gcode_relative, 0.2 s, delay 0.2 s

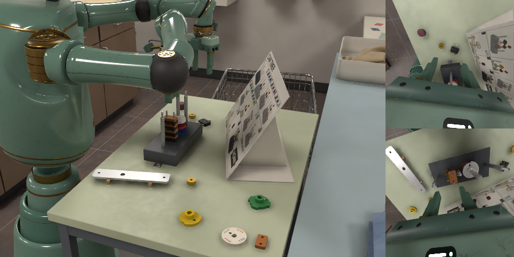R 395 -132 198, 0 0 -100, 56 83 0, 46. L 544 92 201, 0 -1 -100, 56 -83 0, 56. Base. Camera 189 -1278 662, 20 87 -44, 97 -23 0

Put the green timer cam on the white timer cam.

T1 G91 G1 X5.1 Y-38.4 Z3.1 A0.1 B0.0 C-3.6 S45.6
